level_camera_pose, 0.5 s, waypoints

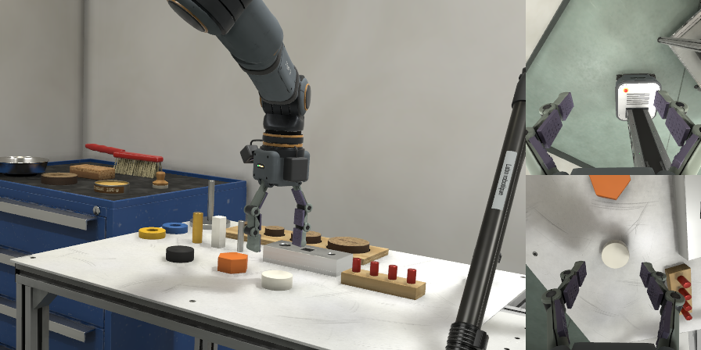R 34 250 1100, -1 100 0, 82 0 57, 76. L -806 162 1122, 0 100 0, 98 0 19, 106. Camera 326, 1 13 99, 100 -5 0
R509563525499600500582500557076 L299541531500600500598500519106

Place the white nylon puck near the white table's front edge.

R509576526500600500581500559076 L299541530500600500598500519106
